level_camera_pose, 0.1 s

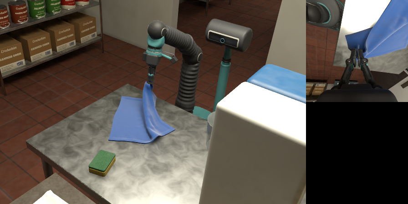R 19 745 1279, -8 99 -11, -27 -13 -95, 4. Camera 1769, 2 56 83, 100 -4 0
R505686570492599489473487405004

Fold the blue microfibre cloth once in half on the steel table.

R501686573490599489479488403000
